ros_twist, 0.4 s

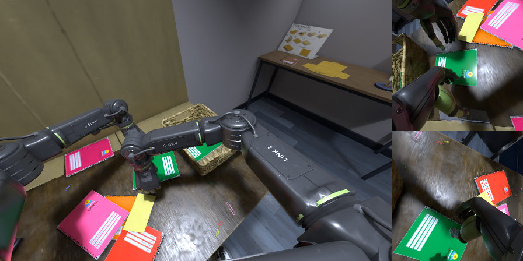R 382 117 812, 49 6 -87, -86 -11 -50, 30, tips 15 24 124, 21 69 125, 4 70 126, -13 70 122, -28 72 109. L 530 217 821, 25 26 -93, 64 67 36, 79, tips 15 0 124, 21 -94 126, 4 -94 125, -12 -95 122, -27 -95 107. Base. Head -8 46. Camera 104 -9 1356, 69 -10 -72, -14 -99 0

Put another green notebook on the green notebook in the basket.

right_twist: {linear: {x: 0.000, y: 0.000, z: 0.000}, angular: {x: 0.00, y: 0.00, z: 0.00}}
right_gripper: {position: 0.031}
right_thumb: {thumb_x: 0.000, thumb_y: 0.000, thumb_z: 0.000}
right_index: {index_x: 0.000, index_y: 0.000, index_z: 0.000}
right_middle: {middle_x: 0.000, middle_y: 0.000, middle_z: 0.000}
right_ring: {ring_x: 0.000, ring_y: 0.000, ring_z: 0.000}
right_little: {little_x: 0.000, little_y: 0.000, little_z: 0.000}
left_twist: {linear: {x: 0.061, y: -0.041, z: -0.003}, angular: {x: -0.04, y: 0.03, z: 1.26}}
left_gripper: {position: 0.079}
left_thumb: {thumb_x: 0.000, thumb_y: 0.000, thumb_z: 0.000}
left_index: {index_x: 0.000, index_y: 0.000, index_z: 0.000}
left_middle: {middle_x: 0.000, middle_y: 0.000, middle_z: 0.000}
left_ring: {ring_x: 0.000, ring_y: 0.000, ring_z: 0.000}
left_little: {little_x: 0.000, little_y: 0.000, little_z: 0.000}
cmd_vel: {linear: {x: 0.000, y: 0.000}, angular: {z: 0.000}}
head: {pan: 0.00, tilt: 0.00}
